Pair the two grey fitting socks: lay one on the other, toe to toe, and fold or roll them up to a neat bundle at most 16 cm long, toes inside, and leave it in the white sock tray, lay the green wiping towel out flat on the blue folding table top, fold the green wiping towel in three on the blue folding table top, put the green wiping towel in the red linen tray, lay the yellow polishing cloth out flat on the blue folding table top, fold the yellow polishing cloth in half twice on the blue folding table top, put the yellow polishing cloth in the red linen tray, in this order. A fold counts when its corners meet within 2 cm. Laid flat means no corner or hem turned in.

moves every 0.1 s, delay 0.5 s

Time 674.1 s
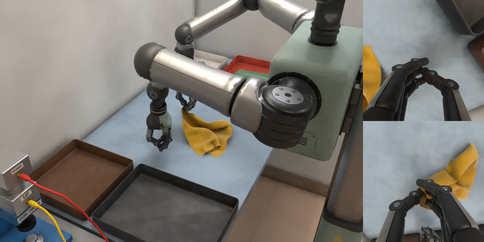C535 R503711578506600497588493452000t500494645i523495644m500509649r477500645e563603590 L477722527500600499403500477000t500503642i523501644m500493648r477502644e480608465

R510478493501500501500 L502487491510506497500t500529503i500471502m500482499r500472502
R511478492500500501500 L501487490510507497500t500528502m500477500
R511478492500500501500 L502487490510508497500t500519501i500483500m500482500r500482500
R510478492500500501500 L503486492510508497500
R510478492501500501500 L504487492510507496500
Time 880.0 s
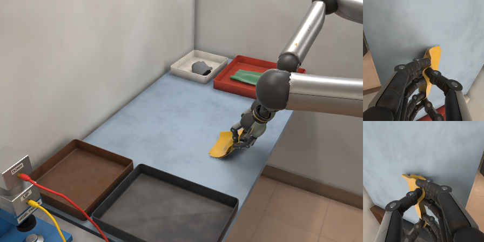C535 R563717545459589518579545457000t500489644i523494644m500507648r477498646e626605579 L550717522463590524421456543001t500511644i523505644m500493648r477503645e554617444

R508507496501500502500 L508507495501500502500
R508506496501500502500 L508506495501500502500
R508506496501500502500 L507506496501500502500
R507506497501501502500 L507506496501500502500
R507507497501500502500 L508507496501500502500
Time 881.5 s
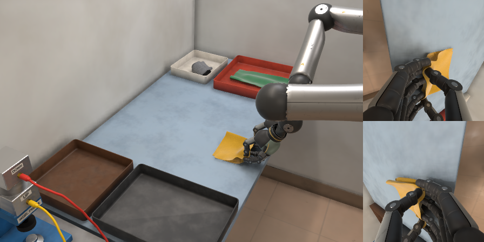C535 R573729540452584523574554460000t500489644i523494644m500507648r477498646e625620579 L560729516455585527425447541001t500511644i523505644m500493648r477503645e556626445

hold
hold
hold
Rt500510495i500502500m500492496r500498498 Lt500492496i500499499m500508496r500500499
Rt500502498i500511502m500500498r500507500 Lt500499499i500490502m500500498r500491501
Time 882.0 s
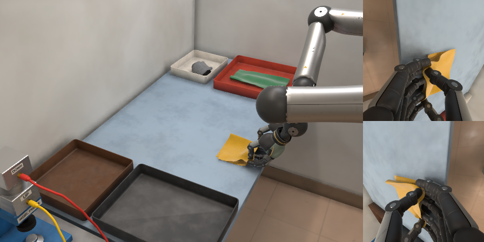C535 R577730538451584523574554460000t500489644i523494644m500507648r477498646e625621579 L564730514455585527425448541001t500511644i523505644m500493648r477503645e556628446

Rt500493500i500518502m500509499r500517501 Lt500506500i500482502m500491499r500482502
Rt500490501i500522502m500511499r500520501 Lt500509501i500482502m500488499r500481502
Rt500489502i500517502m500511500r500517501 Lt500510501i500483501m500488500r500485501
Rt500493501i500511501r500509500 Lt500506501m500493500
Rt500497500m500503500r500504500 Lm500498500
Rt500499500r500501500
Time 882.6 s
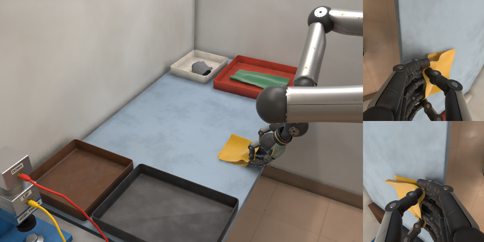C535 R577730538452584523574554460002t500489644i523502645m500509647r477503646e625621579 L564730514455585527425448541003t500512643i523498645m500491647r477496645e556628446

hold
hold
hold
hold
hold
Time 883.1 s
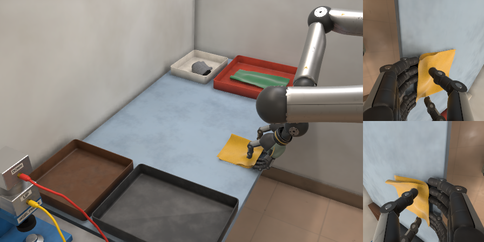C535 R577730538452584523574554460022t500479645i523519646m500519646r477519646e625621579 L564730514455585527425448541022t500520645i523481646m500481646r477481646e556628446

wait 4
R502499499 L502499498
R503499498 L504499498
R505499497 L506499497501500500500
R506499497 L507499497
R506499497 L507499496
R506499497 L507499496
R507499497 L507499496
R508498496 L507499495
R508498496 L507499495
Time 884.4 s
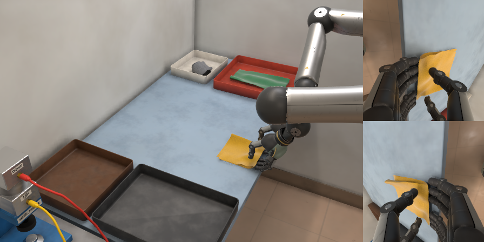C535 R578730537452584523574553459022t500479645i523519646m500519646r477519646e625621578 L566730513455585528425447541022t500520645i523481646m500481646r477481646e556628445

R507498496 L507499496
R507499496 L507498497
R506499496 L507498497
R507498496 L507498496
R507497496 L507498496
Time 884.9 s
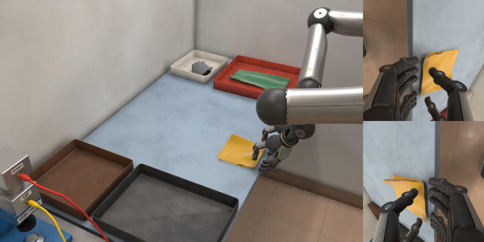C535 R582730535451584523574554460022t500479645i523519646m500519646r477519646e625622578 L569730511455585528425447541022t500520645i523481646m500481646r477481646e556629445

R507496496 L507497497
R506496497 L506496497
R504496498 L505496498
R503497499 L504497499
R502498499 L503498499
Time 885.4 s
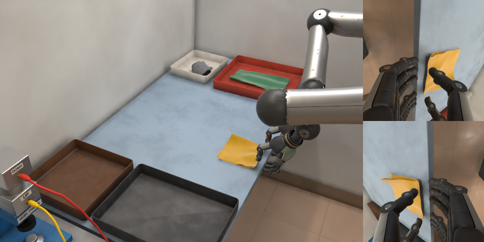C535 R585729533451584523574554460022t500479645i523519646m500519646r477519646e624623577 L573729509455585528425447541022t500520645i523481646m500481646r477481646e556630446

hold
hold
hold
hold
hold
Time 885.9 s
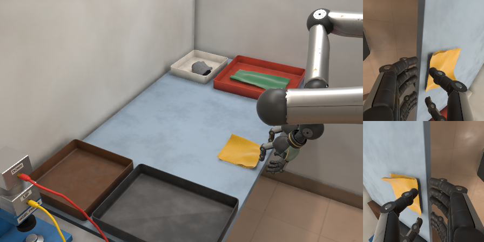C535 R587728532452584523574554460022t500479645i523519646m500519646r477519646e624622577 L575728508455585528425447541022t500520645i523481646m500481646r477481646e557630447

hold
R502494500500501499500t500496500i500504500m500504500r500504500
R502489500499501497500t500493500i500507500m500507500r500507500
R499484502499501493500t500490500i500510500m500510500r500510500
R495481504498502491500t500488500i500512500m500511500r500512500
R490484506497501489500t500487500i500512500m500512500r500512500
R484489508495500489500t500487500i500512500m500512500r500512500
R481491510494500491500t500490500i500509500m500509500r500509500
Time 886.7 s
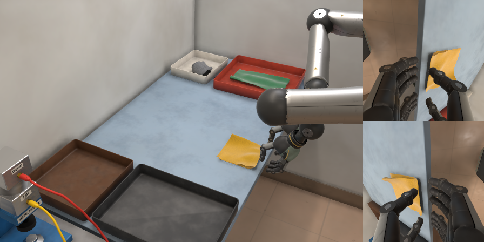C535 R587726532453586523575552459028t500477645i523522646m500522646r477522646e624621577 L574728508455585528425447541022t500520645i523481646m500481646r477481646e557630447

R481493510495500492500
R481495510496500493500m500503500
R480496510496500493500
R480497510496500493500
R480498510496500493500e494499493
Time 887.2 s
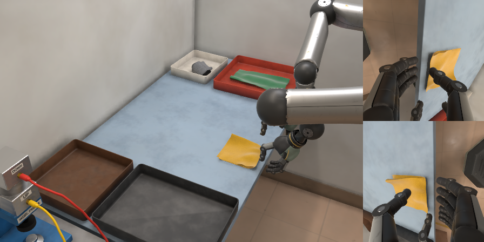C535 R580719536470594517582534454060t500461645i523538647m500538646r477538646e627613582 L574728508455585528425447541022t500520645i523481646m500481646r477481646e557630447

R481501510496500492500
R481503509496500492500
R482506508496500492500
R483507507496500493500
R487507505497500494500
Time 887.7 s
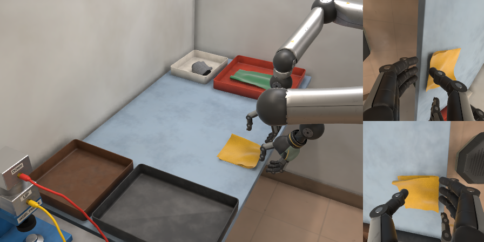C535 R570718542484598509586518452065t500458645i523540647m500541646r477541646e627612581 L575728508455585528425447541022t500520645i523481646m500481646r477481646e557630447

R491505504498500496500
R496502502
R500500501
hold
hold
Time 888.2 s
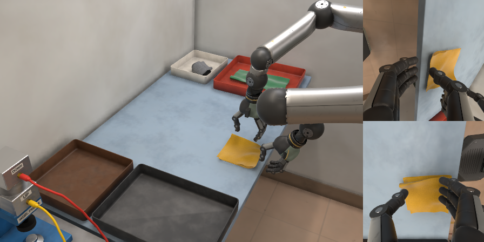C535 R560721546498600501587502452065t500458645i523540647m500541646r477541646e621615573 L574728508455585528425447541022t500520645i523481646m500481646r477481646e557630447

hold
R501500500
R501502499
R501503499
R501504499
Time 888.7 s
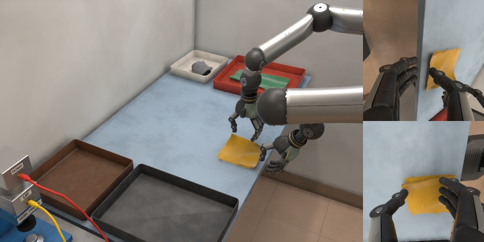C535 R559722547500600501588500452065t500458645i523540647m500541646r477541646e620616572 L575728508455585528425447541022t500520645i523481646m500481646r477481646e557630447

R501504499
R502504499
R502504499
R502505499
R502505500
R502504500
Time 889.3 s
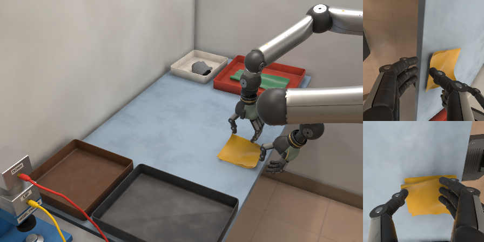C535 R559724547500600501588500452065t500458645i523540647m500541646r477541646e620618571 L574728508455585528425447541022t500520645i523481646m500481646r477481646e557630447

R502504501
R502504501
R502504501
R502504501
R502504501
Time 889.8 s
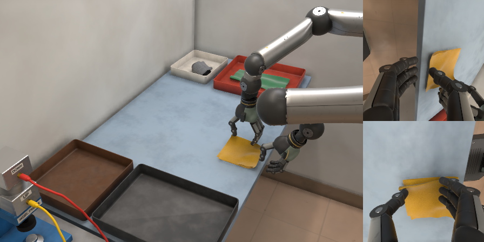C535 R559727547500600501588501452065t500458645i523540647m500541646r477541646e620619571 L574728508455585528425447541022t500520645i523481646m500481646r477481646e557630447

R502503502
R502503502
R502504501
R502503501
R502501501
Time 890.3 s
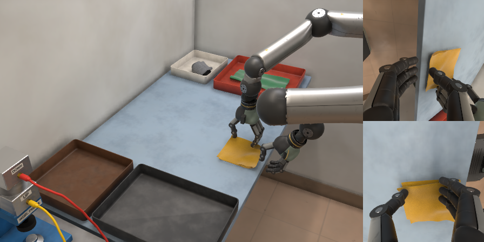C535 R560729547500600501588501452065t500458645i523540647m500541646r477541646e620621571 L574728508455585528425447541022t500520645i523481646m500481646r477481646e557630447

R502500501
hold
R501499500
hold
hold
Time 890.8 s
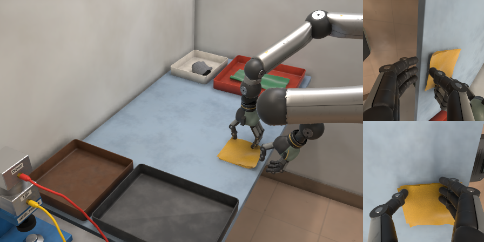C535 R560732548500600501588501452065t500458645i523540647m500541646r477541646e620622571 L574728508455585528425447541022t500520645i523481646m500481646r477481646e557630447

R501500500
R501501500
R501502499
R501502499
R502502500
R502502500
L501499500
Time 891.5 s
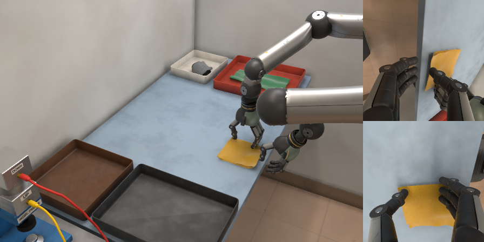C535 R560732549500600501588501452065t500458645i523540647m500541646r477541646e620623571 L574728508455585528425447541022t500520645i523481646m500481646r477481646e557630447

R501502500500500499500
hold
Rt500499500
L501499500500500501500t500503500i500498500m500498500r500498500
L501500500501500502500t500506500i500495500m500494500r500494500
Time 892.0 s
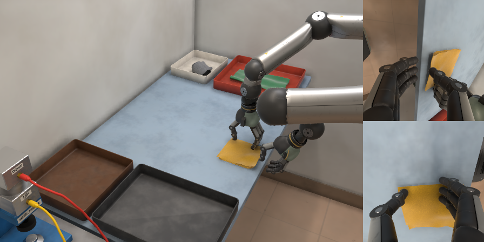C535 R560733549500600501588501452066t500458645i523540647m500541646r477541646e620623571 L575728508455585528425447541022t500520645i523481646m500481646r477481646e557630447

L502502499501500503500t500509500i500491500m500491500r500491500
L503503498501499505500t500511500i500489500m500489500r500489500
L502504498502499507500t500512500i500488500m500488500r500488500
Rr500500501 L502504498502499508500t500513500i500488500m500488500r500488500
Rt500498500 L502504498502499508500t500513500i500488500m500488500r500488500
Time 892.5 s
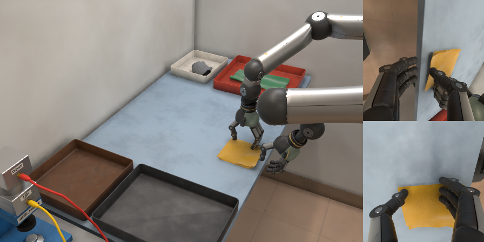C535 R560733549500600501588500452066t500458645i523540647m500541646r477541646e620623570 L575728508454584529426446540025t500522645i523479646m500479646r477479646e557630447

L501506499503499507500t500513500i500488500m500488500r500488500
Rm500500501 L499507500503500507500
R502502499500500500500 L497507500503500507500
Rm500499500 L497506500504500507500
Rm500500499r500501500 L496506501503500506500
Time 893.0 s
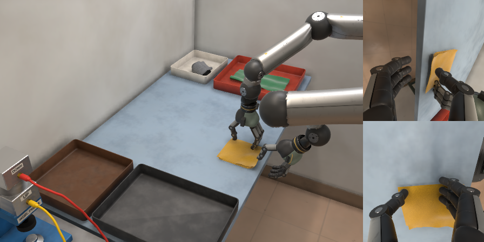C535 R560733549500600501588500452066t500458645i523540647m500541646r477541647e620623570 L575730507444577531433436537057t500538645i523463646m500463646r477463647e561637453

L495504502503500505500e502506500
Rm500501500 L495503501502500504500
L497502500501500503500e499500498
L499500500
Rt500500501
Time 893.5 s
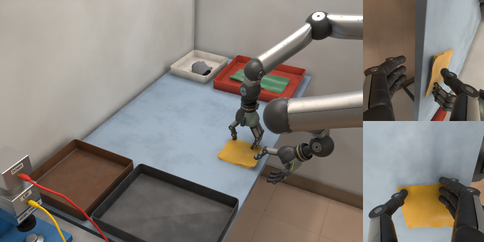C535 R560733548500600500588500452066t500457645i523540647m500540647r477540647e620623571 L573734508435568535441427533074t500547645i523455646m500455646r477455647e564644456

hold
hold
hold
hold
hold
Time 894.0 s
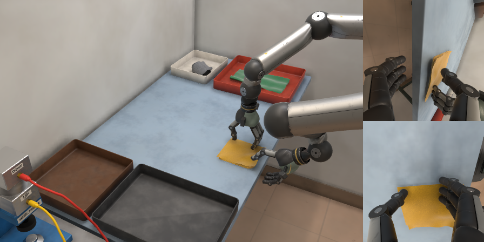C535 R560733548500600500588500452066t500457645i523540647m500541646r477541647e620623571 L571736508432564536444423532074t500547645i523455646m500455646r477455647e565645454

Rr500501500 L502499500
hold
Rt500500499 L502499500
Rr500501500
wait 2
Le499500499
L502500499
Rt500500501 L502502499e499499498
Rr500501501 L502503499
L502503499501499500500e499499499
